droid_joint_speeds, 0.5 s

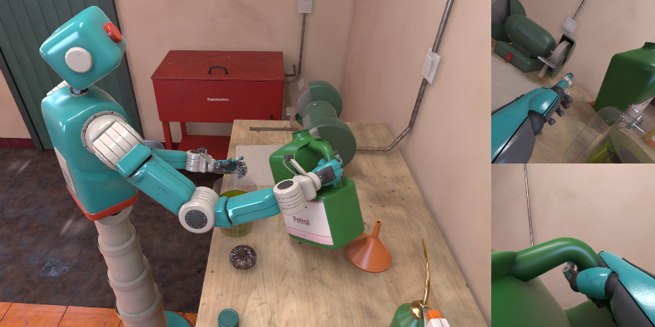R joints 28 36 35 69 87 -40 -8, 426 -425 1171, 87 44 -21, 48 -72 50, 0, tips 24 43 68, 13 23 47, 4 22 47, -6 19 44, -14 19 43. L joints 26 -8 -33 53 116 -34 -23, 352 -152 999, -19 -98 0, -98 19 0, 0, tips 43 -63 53, 15 -54 69, 3 -55 73, -9 -51 70, -21 -45 60. Torso joints 491. Camera -166 -793 1657, 52 61 -60, 75 -66 -1

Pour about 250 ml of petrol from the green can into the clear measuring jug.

[0.00, 0.00, 0.00, 0.00, 0.00, 0.00, 0.00, 1.00, 0.000, 0.000, 0.000, 0.000, 0.000, 0.000, 0.000, 0.000, 0.000, 0.000, 0.000, 0.000, -0.001, 0.000, 0.002, 0.00, -0.03, -0.18, 0.02, 0.15, 0.16, -0.08, 1.00, 0.000, 0.000, 0.000, 0.000, 0.000, 0.000, 0.000, 0.000, 0.000, 0.000, 0.000, 0.000, 0.000, 0.000, 0.000, -0.001]
